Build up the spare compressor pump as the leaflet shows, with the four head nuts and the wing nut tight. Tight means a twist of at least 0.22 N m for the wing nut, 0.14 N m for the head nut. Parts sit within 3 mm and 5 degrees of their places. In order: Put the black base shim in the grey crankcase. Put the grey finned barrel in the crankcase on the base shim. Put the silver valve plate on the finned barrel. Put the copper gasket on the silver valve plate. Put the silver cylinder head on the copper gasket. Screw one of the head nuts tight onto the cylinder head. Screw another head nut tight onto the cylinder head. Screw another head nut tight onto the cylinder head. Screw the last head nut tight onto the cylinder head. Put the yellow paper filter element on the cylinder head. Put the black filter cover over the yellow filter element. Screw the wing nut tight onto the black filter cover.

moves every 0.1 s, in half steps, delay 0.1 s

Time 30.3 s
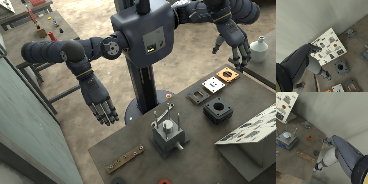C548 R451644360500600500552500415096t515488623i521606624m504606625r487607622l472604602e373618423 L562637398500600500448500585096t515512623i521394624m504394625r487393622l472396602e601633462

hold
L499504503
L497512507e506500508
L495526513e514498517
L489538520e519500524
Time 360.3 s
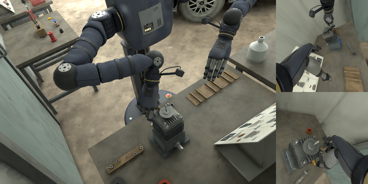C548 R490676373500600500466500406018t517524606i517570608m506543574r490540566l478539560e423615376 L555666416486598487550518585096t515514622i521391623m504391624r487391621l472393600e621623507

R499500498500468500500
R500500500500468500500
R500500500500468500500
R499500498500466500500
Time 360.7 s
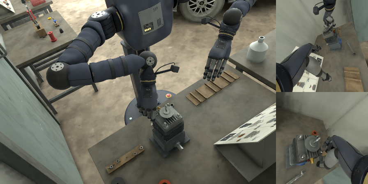C548 R490676372500600500490500401018t517524606i517570608m506543574r490540566l478539560e416615377 L555666416486598487550518585096t515514622i521391623m504391624r487391621l472393600e621623507

R499498498499466498500e463494516
R499498498499468498500
R500500500500468500500
R502500499500468500500
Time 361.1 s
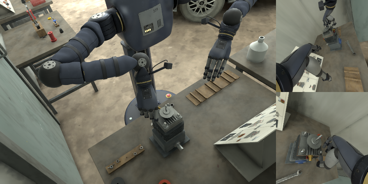C548 R490676372500600500515500401018t517524606i517570608m506543574r490540566l478539560e409615381 L555666416486598487550518585096t515514622i521391623m504391624r487391621l472393600e621624507

R500500500500470500500
R500500500500482500500
hold
hold
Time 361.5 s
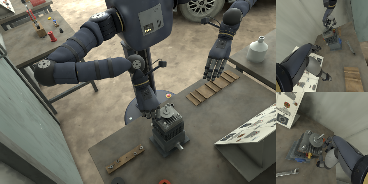C548 R490676372499600500532500405018t517524606i517570608m506543574r490540566l478539560e403615383 L555666416486598487550518585096t515514622i521391623m504391624r487391621l472393600e621624507

R500500500t501504500i501495500
Rt501505500
Ri501495500
Ri500495500
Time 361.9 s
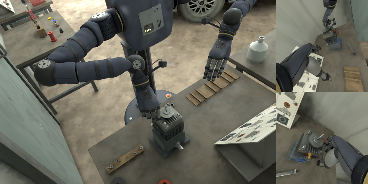C548 R490676372500600500532500405012t517527606i518566608m506543574r490540566l478539560e403615383 L555666416486598487550518585096t515514622i521391623m504391624r487391621l472393600e621624507

Rt500501500i500495500
Rt500502500i500495500
Rt500503500i501494500
Rt500504500i501494500
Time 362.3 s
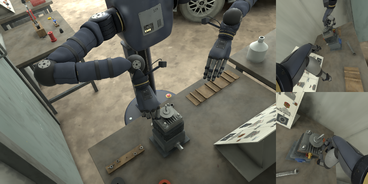C548 R490676372500600500532500405007t517530606i518560608m506543574r490540566l478539560e403615383 L555666416486598487550518585096t515514622i521391623m504391624r487391621l472393600e621624507

Rt500504500i501494500
Rt500504500i500500499
Rt500499499i500498498
Rt501508495i502490494m500500498r500500499l501501499
Rt502517490i504482488m500500497r500500497l501500497
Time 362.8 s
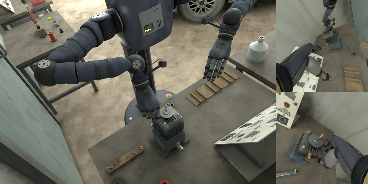C548 R490676372500600500532500405002t517533606i519557608m506543574r490540566l478539560e403615383 L555666416486598487550518585096t515514622i521391623m504391624r487391621l472393600e621624507

Rt503523486i505477483m500500497l501500497
Rt503523485m500500497r500500497l501500497
Rt504523485i506476482m500500497r500500497l501500497
Rm500500497
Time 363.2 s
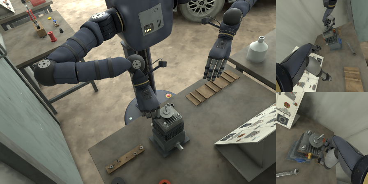C548 R490676372500600500532500405002t517533607i518557609m506543570r490540562l479539556e403615383 L555666416486598487550518585096t515514622i521391623m504391624r487391621l472393600e621624507

Rm500500497r500500497l500500498
hold
R499500498t504523484m500500497r500501497l500501498
hold
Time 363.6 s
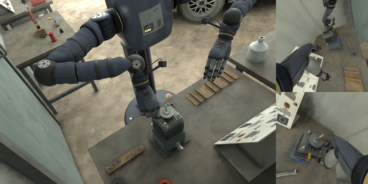C548 R490676372500600500532500405001t517534607i518557609m506543567r490540559l479539553e403615384 L555666416486598487550518585096t515514622i521391623m504391624r487391621l472393600e621624507

hold
Rm500501498r499501499l500501499
hold
hold
Ri506476481m500501499r500502499l500501499
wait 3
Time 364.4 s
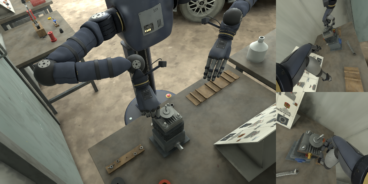C548 R490676372500600500532500405002t517533607i518557609m506545563r490543556l478542551e403615384 L555666416486598487550518585096t515514622i521391623m504391624r487391621l472393600e621624507

hold
R500502500
hold
hold
hold
hold
R500500500
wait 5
R500500500500502500500
R500500500500504500500
R500500500500508500500
R500500500500508500500
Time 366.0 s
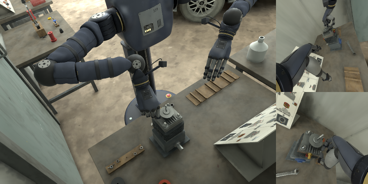C548 R490676372500600500531500405002t517533607i518557610m506545563r490543556l478542551e403615383 L555666416486598487550518585096t515514622i521391623m504391624r487391621l472393600e621624507

R500500500500508500500
R500500500500508500500
R500500500500508500500
R498500501500510500500
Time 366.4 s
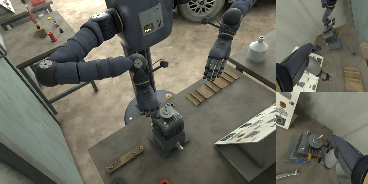C548 R490676372500600500525500403002t517533607i518557610m506545563r490543556l478542551e405615382 L555666416486598487550518585096t515514622i521391623m504391624r487391621l472393600e621624507

R498500501500510500500
R500502500500508500500
R500502500500508500500
R500502500500508500500
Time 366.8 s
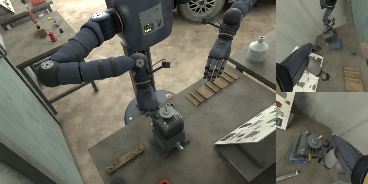C548 R490676372500600500519500402002t516533608i518557610m506545563r490543556l478542551e406615382 L555666416486598487550518585096t515514622i521391623m504391624r487391621l472393600e621624507

R500502500500508500500
R500502500500508500500
R500502500500508500500
R500502500500508500500
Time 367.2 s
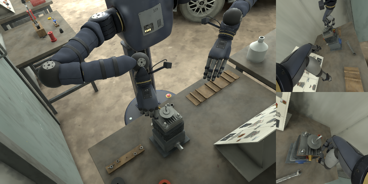C548 R490676372500600500514500401002t516534608i518557610m506545563r490543556l478542551e408615381 L555666416486598487550518585096t515514622i521391623m504391624r487391621l472393600e621624507

R500502500500508500500
R500502500500508500500
R500502500500508500500
R500502500500508500500
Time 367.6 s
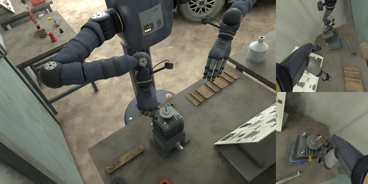C548 R490676372500600500508500400002t515534608i518557609m506545563r490543556l478542551e410615380 L555666416486598487550518585096t515514622i521391623m504391624r487391621l472393600e621624507

R500502500501508502500
R500502500501508502500
R500502500500508500500
R500502500500508500500
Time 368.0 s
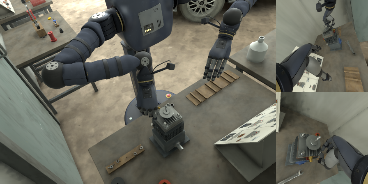C548 R490676372500600500502500400002t515534608i518556609m506545563r490543556l478542551e412615379 L555666416486598487550518585096t515514622i521391623m504391624r487391621l472393600e621624507

R500502500500508500500t506524482
R500502500500508500500
R502502499500508500500
hold
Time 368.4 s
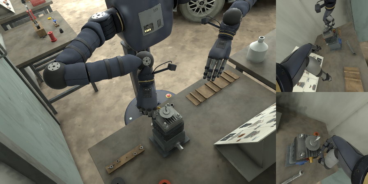C548 R490676372500600500495500400002t515534608i518556609m506545563r490543556l478542551e413616379 L555666416486598487550518585096t515514622i521391623m504391624r487391621l472393600e621624507

R502502499500502500500
hold
hold
Rt504513492i503487492
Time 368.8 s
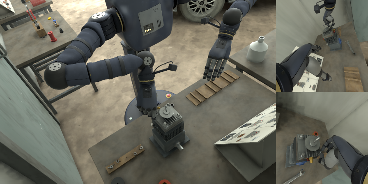C548 R490676372500600500493500400002t515534608i518556609m506545563r490543556l478542551e414616378 L555666416486598487550518585096t515514622i521391623m504391624r487391621l472393600e621624507

Rt501500500i500499500
Rt500498500i500501500
Rt500497500i500503500
Rt500496500i500505500
Rt500493501i499509499m500499503r500499502l500499501
Rt501491500i499512499m500499506r500497503l500498505
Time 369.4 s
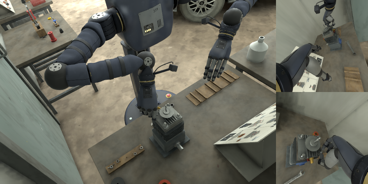C548 R490676372500600500493500400008t515530608i518560609m506545563r490543556l478542551e414616378 L555666416486598487550518585096t515514622i521391623m504391624r487391621l472393600e621624507

Rt502495500i499509499m500500506r500498506l500499504
Rt501498498i499504499m500500506r500499504l501498504
Rt501501499m500500505l501499504
Rm500499504r500500502l501499504
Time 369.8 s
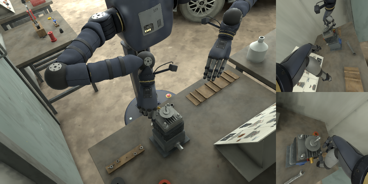C548 R490676372500600500493500400019t516523607i517570608m506544571r490540562l479539556e414616378 L555666416486598487550518585096t515514622i521391623m504391624r487391621l472393600e621624507

Rr500500502
Rr500500502
Rm500500501r500500502
Rr500500502
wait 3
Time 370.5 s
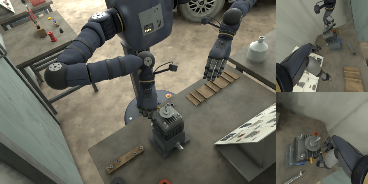C548 R490676372500600500493500400017t517524607i517570608m506543574r490540566l479539559e414616378 L555666416486598487550518585096t515514622i521391623m504391624r487391621l472393600e621624507

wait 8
R500498500500486500500
R500500500500472500500
R500500500500468500500e467494513
R498500501500468500500
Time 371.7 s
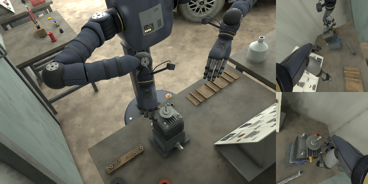C548 R490676372500600500506500400017t517524607i517570608m506543574r490540566l479539559e411616379 L555666416486598487550518585096t515514622i521391623m504391624r487391621l472393600e621624507

R500500500499468498500
R499500498500468500500
R501498497500466500500
R501498497500468500500
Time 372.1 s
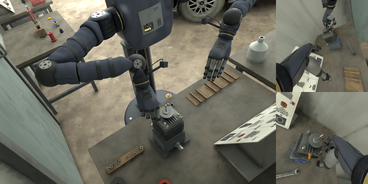C548 R490676372499600500531500405017t517524607i517570608m506543574r490540566l479539559e404615383 L555666416486598487550518585096t515514622i521391623m504391624r487391621l472393600e621623507

R500500500502468499500
R500500500501468497500
R502500499499468498500
R502500499500470500500
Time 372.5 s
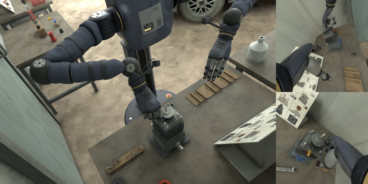C548 R490676371500600500553500415017t517524607i517570608m506543574r490540566l479539559e397616387 L555666416486598487550518585096t515514622i521391623m504391624r487391621l472393600e621623507

R500500500500482500500
hold
hold
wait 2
Rt501505500i501495500
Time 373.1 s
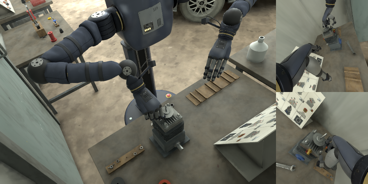C548 R490676371500600500562500422017t517524607i517570608m506543574r490540566l479539559e394616389 L555666416486598487550518585096t515514622i521391623m504391624r487391621l472393600e621623507

hold
Ri500495500
R501498502500498500500i500495500
Ri501495500
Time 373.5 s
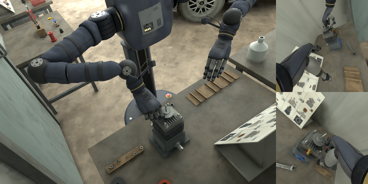C548 R490676371500600500562500421010t518529607i517565608m507543574r490540566l479539559e394616389 L555666416486598487550518585096t515514622i521391623m504391624r487391621l472393600e621623507

Rt500502500i501495500
Rt500503500i501494500
Rt500504500i501494500
R501502502t500504500i501494500
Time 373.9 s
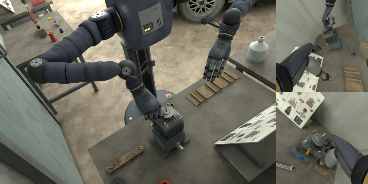C548 R490676371500600500562500422004t518531607i519559609m507543574r490540566l479539559e394616389 L555666416486598487550518585096t515514622i521391623m504391624r487391621l472393600e621623507

Ri501494499
R501500502500500500500t500503499i500499499
Rt500503498i500495497
Rt501512493i502486491m500500497r500500498l500501498
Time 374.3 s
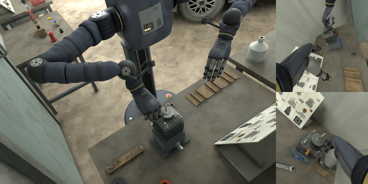C548 R490676370501600500562499421000t518535607i519555608m507544574r490540566l478539559e394616389 L555666416486598487550518585096t515514622i521391623m504391624r487391621l472393600e621623507

Rt502519487i504480485r500500497
Rt503521486i505479484m499500497r500500497l501501497
R501500502t503522485i505478483m499500497r500500497
R500500500m499500497r500500497l501501498
